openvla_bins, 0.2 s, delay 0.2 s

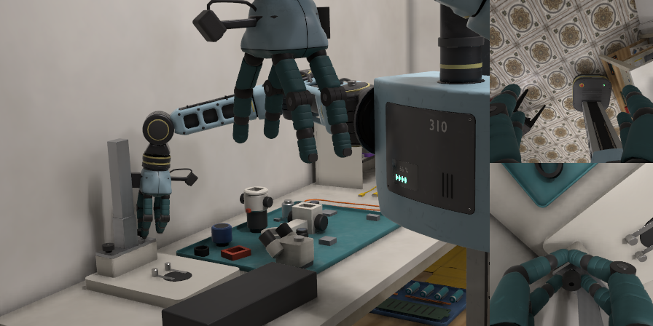R -200 142 1714, -9 98 17, 30 19 -94, 0, tips 18 -8 128, 19 3 125, -19 17 131, -19 -17 131. L 42 -26 782, 5 98 21, -47 -16 87, 112, tips 19 66 131, 19 -66 131, -19 -66 131, -19 66 131. Base. Camera 567, -5 -98 -20

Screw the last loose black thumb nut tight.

127 128 128 129 129 128 0 128 127 129 128 129 129 128 129 129 128 127 129 128 128 128 128 128 128 255 128 128 128 128 128 128 128 128 128 128 128 128 128 128 128
